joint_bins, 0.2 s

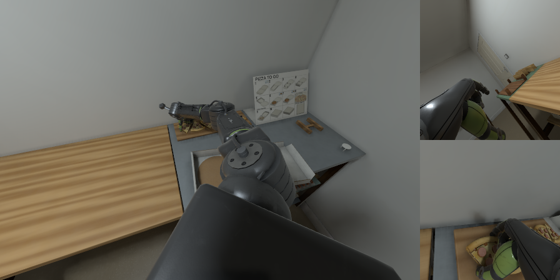R joints 56 57 -70 49 43 -61 97, 515 -649 846, 14 1 -99, 4 -100 0, 47, tips 15 4 124, 15 89 126, 6 44 67, -10 41 59, -21 41 54. L joints 52 67 -90 136 -29 -86 103, 459 279 1002, 68 19 -71, -68 -18 -71, 57, tips 15 2 125, 15 -96 126, 6 -44 74, -10 -40 66, -21 -39 60. Torso joints 475. Base. Head -64 46. Camera 57 -73 1446, 30 -63 -71, -90 -43 0

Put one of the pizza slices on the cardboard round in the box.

129 131 129 133 128 125 128 84 128 128 128 128 128 128 128 128 128 128 128 128 128 128 128 128 128 128 128 128 128 128 151 128 128 128 128 128 128 128 128 128 128 128 128 128 128 128 128 128 128 128 128 128
